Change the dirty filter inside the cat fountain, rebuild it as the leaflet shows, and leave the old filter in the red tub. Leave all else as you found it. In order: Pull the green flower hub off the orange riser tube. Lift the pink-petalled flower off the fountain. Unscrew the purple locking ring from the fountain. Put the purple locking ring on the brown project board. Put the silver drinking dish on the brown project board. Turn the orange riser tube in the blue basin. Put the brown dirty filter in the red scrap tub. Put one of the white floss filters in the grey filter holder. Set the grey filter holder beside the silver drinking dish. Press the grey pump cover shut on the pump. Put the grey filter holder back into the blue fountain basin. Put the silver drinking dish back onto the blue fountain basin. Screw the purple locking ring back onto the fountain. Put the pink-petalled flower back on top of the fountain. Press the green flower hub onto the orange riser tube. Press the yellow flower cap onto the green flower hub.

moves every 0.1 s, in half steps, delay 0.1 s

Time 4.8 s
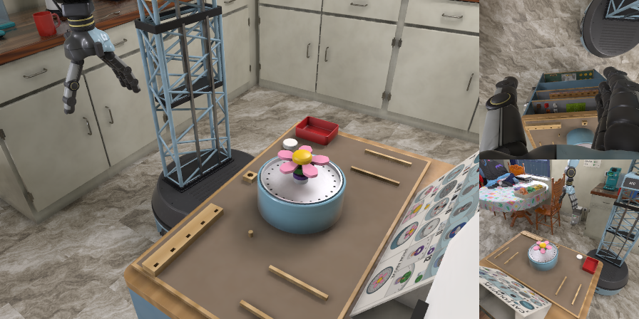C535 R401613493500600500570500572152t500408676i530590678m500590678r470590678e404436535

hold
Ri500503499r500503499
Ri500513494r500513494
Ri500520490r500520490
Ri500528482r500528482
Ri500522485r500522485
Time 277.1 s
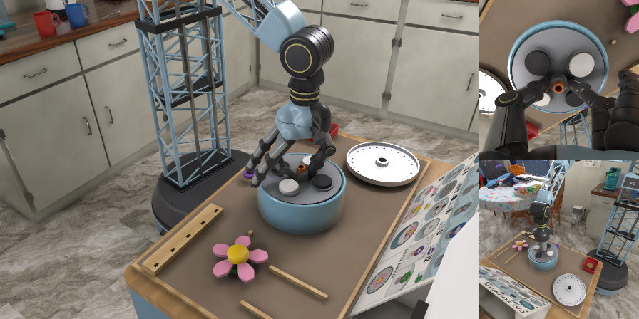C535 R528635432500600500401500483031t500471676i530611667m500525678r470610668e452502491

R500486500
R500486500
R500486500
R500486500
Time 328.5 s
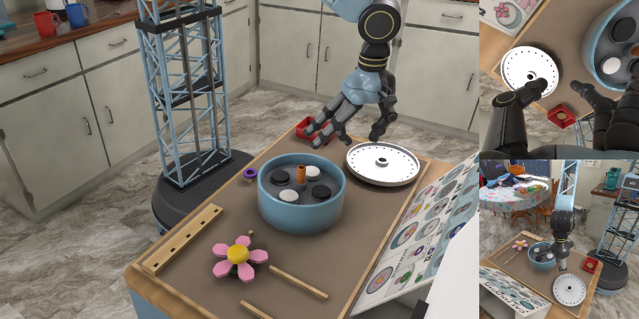C535 R570630456500600500401500483043t500466676i530625657m500532678r470623659e480497492

R544518526500500500500
R542518526
R540522525
R540524525
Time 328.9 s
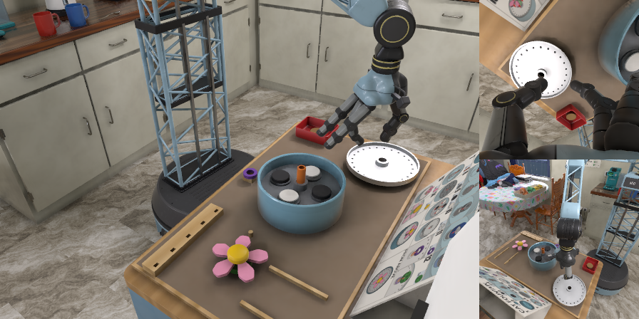C535 R579634461500600500401500483043t500466676i530625657m500532678r470623659e488501492

R539526523
R537528521
R533532520
R525534517
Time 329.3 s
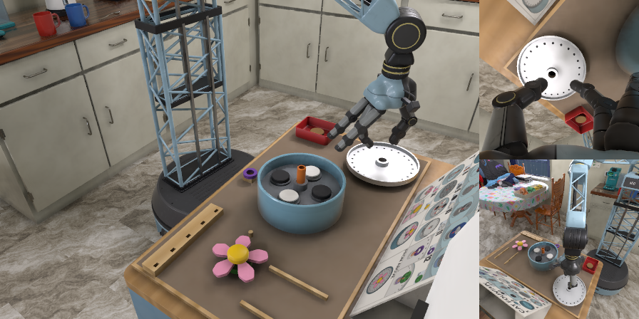C535 R586640465500600500401500483043t500466676i530625657m500532678r470623659e495506494

R516532511
R507530505
R503530505
R502530502
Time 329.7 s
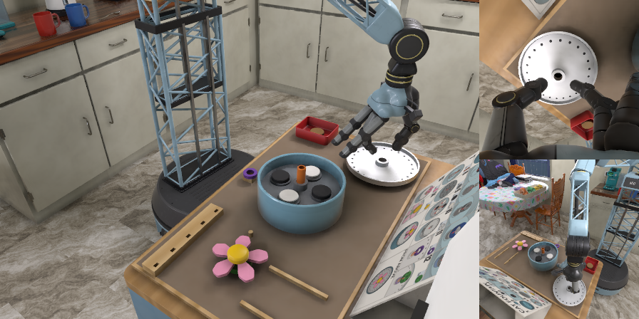C535 R589647467500600500401500483043t500466676i530625657m500532678r470623659e499510495

R502524502
R500514500
hold
hold
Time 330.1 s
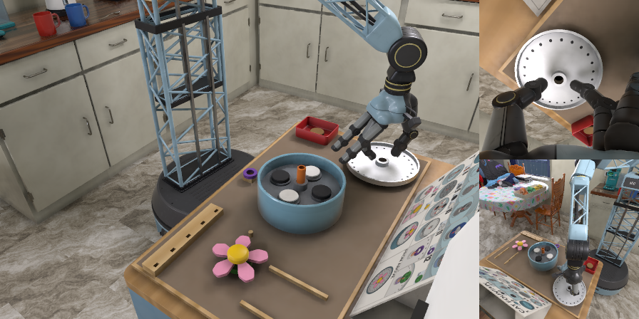C535 R589650467500600500401500483043t500466676i530625657m500532678r470623659e499513495

R500498500
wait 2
R500502500
R500504502
R500508502
R500510500
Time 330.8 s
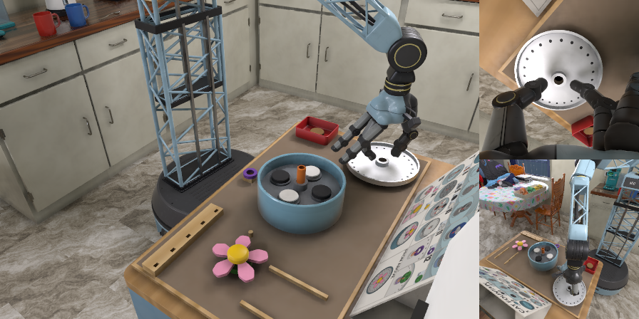C535 R589650467500600500401500483043t500466676i530625657m500532678r470623659e499513495

R500512500
R500510500
R500508502
R500506500
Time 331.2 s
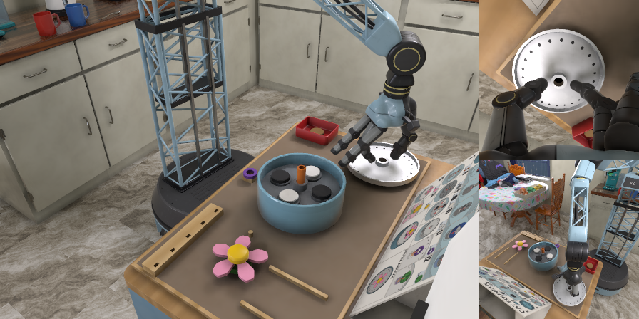C535 R589653467500600500401500483043t500466676i530625657m500532678r470623659e500515495

R500506500
hold
R500502502
hold
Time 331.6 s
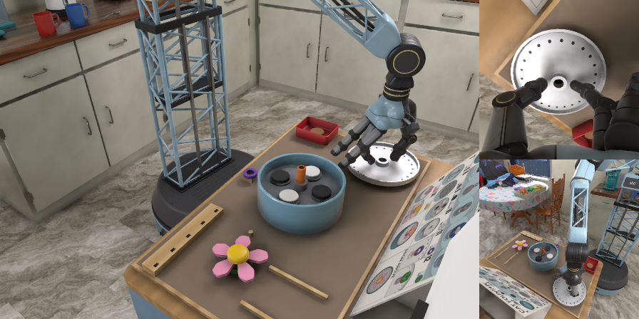C535 R589654467500600500401500483043t500466676i530625657m500532678r470623659e500515495

R500502502
R500502500
R500504500
hold
hold
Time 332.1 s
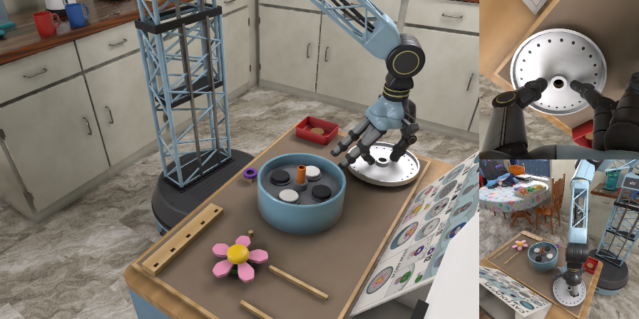C535 R589654467500600500401500483043t500466676i530625657m500532678r470623659e500516495

R500502500
hold
hold
hold
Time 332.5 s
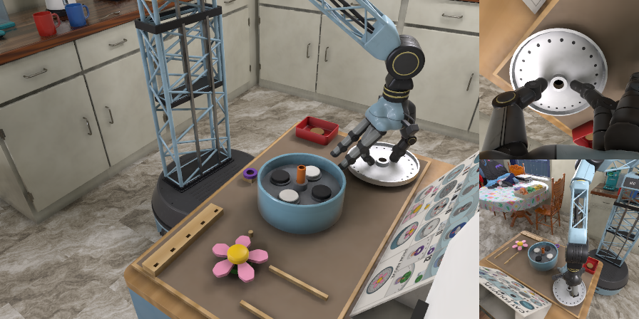C535 R589655467500600500401500483042t500466676i530625657m500531678r470623659e500516495

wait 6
Rt500502500m500498500r500502498
Rt500506500m500495500
hold
Rt500506500m500495500
Rt500506500m500495500
Rt500502499m500498499
Rt500504498i500498502m500494498r500501499
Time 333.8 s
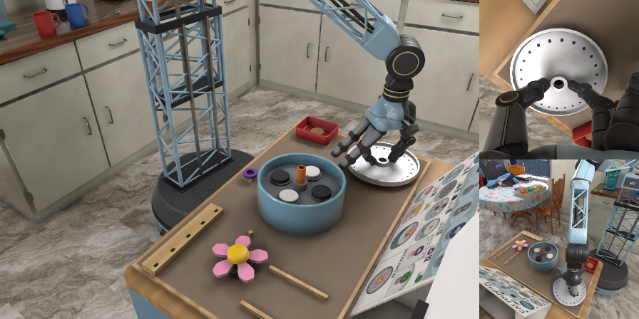C535 R589655467500600500401500483031t500472676i530625657m500526678r470622660e500516495

Rt500505498i500493506m500493497r500496503
Rm500493498r500494505
Ri500492507r500494505
Ri500492506r500496503
Ri500492506r500497502
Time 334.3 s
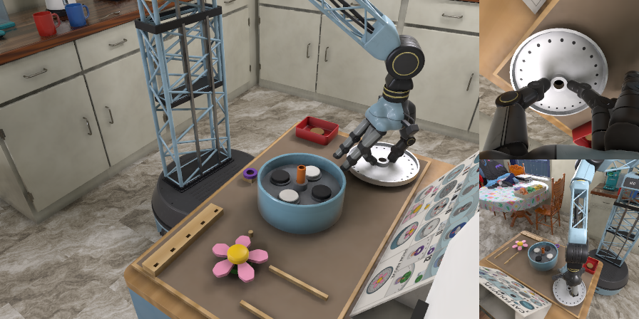C535 R589655467500600500401500483030t500472676i530617664m500525678r470614666e500516495

hold
R500498500i500495503r500498501
R500494500r500497502
R500492500t500505499i500497502r500496502
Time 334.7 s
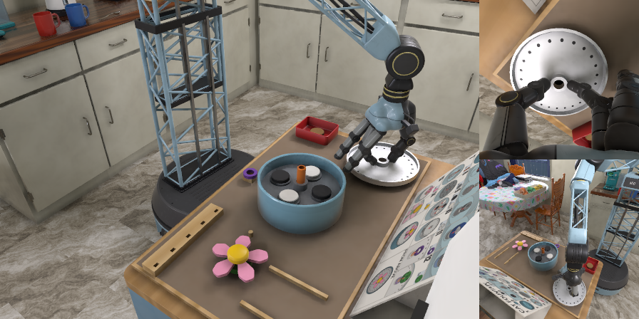C535 R589655467500600500401500483030t500472676i530609669m500525678r470611668e500516495

R500488502i500496502r500496503
R500488502
R500486500m500493498r500497502
R500486500i500496502r500501499
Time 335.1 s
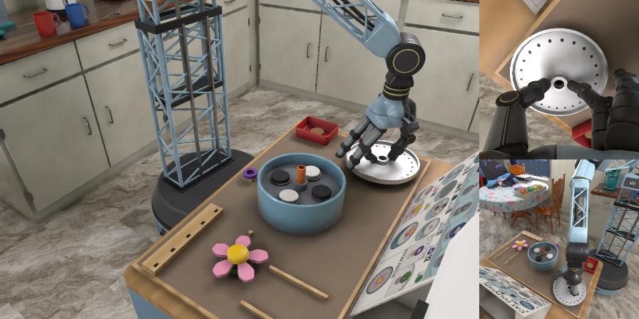C535 R589653467500600500401500483030t500472676i530604672m500525678r470607671e500514495

hold
R500494500i500496502r500501499
Rr500498501
hold
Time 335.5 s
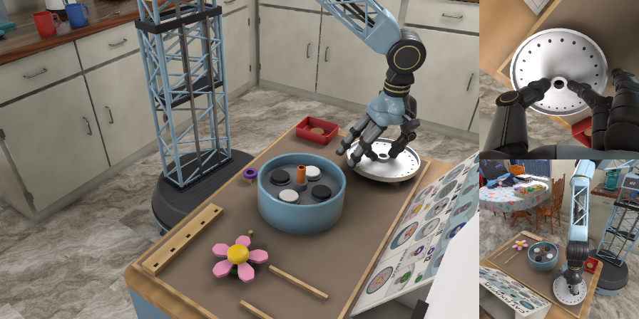C535 R589651467500600500401500483030t500472676i530600674m500525678r470607671e500513495

Rr500497502
R498488498
R496478497
R494472497
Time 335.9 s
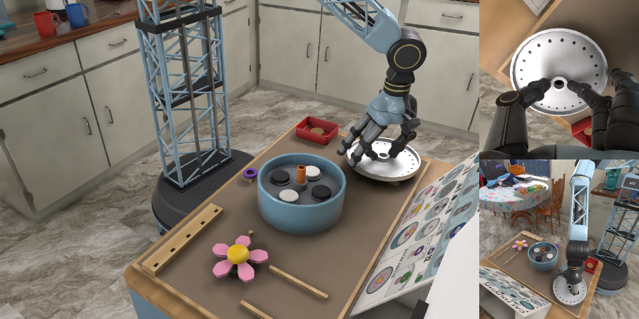C535 R588649467500600500401500483030t500472676i530600674m500525678r470604672e499512495

R494472499
R494470497
R493468493
R491468492
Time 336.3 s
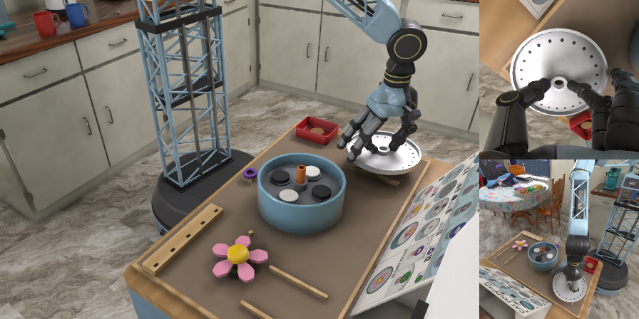C535 R587643466500600500401500483030t500472676i530600674m500525678r470604673e497507494

R489468494
R487468494
R485468491500498500500
R484470489
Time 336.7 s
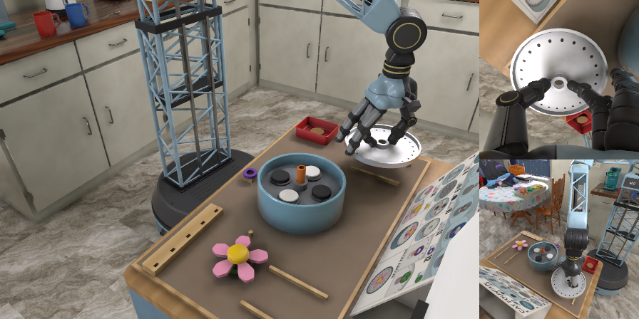C535 R585637464500600500401500483030t500472676i530600674m500525678r470604673e493503493

R480472488
R476472486
R473472483
R471472481
